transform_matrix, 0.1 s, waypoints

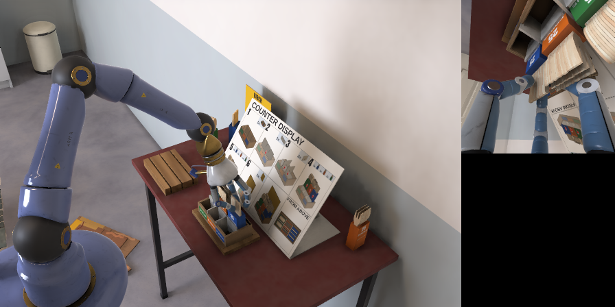R 540 -92 931, 15 -39 -91, 97 -11 21, 24, tips 0 -15 145, 17 10 143, -17 18 148. Base. Camera -109 -731 1812, 55 57 -61, 72 -69 1
matrix: 0.179 0.972 0.153 0.540 0.914 -0.107 -0.390 -0.092 -0.363 0.209 -0.908 0.931; gripper: 0.024; thumb: 0.000 -0.015 0.145; index: 0.017 0.010 0.143; middle: -0.017 0.018 0.148
base: 0.000 0.000 0.000

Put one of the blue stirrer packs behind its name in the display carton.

matrix: 0.178 0.972 0.151 0.542 0.912 -0.105 -0.398 -0.093 -0.371 0.208 -0.905 0.938; gripper: 0.033; thumb: 0.000 -0.027 0.146; index: 0.024 0.014 0.147; middle: -0.023 0.014 0.147
